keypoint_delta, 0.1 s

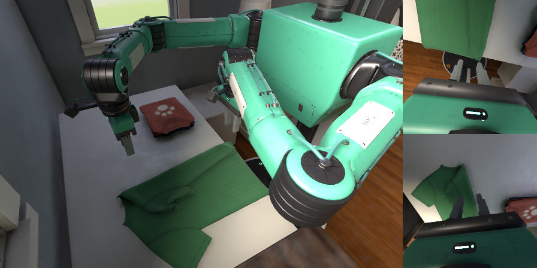R -201 445 444, 1 100 -1, -50 1 86, 33. L 97 476 571, 1 100 0, -50 1 87, 33. Base. Camera 628, 0 67 74, 100 0 0

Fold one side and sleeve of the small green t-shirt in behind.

R506501495 L500500500500500500500500500 B500500500
